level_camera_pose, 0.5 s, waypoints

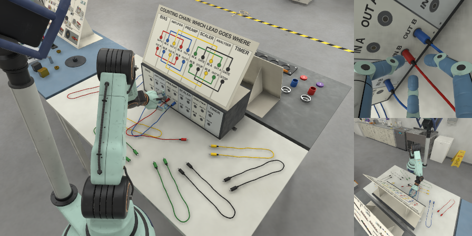R -71 849 938, 53 61 59, -39 79 -46, 34, tips 0 -23 147, 23 14 147, -22 13 147. Base. Camera 925, 0 72 69, 100 0 0
R482712485553561559461579454034t500500500i500500500m500500500 B500500500

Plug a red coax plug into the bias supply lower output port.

R487710460573559533446581475030i497497499m501499500
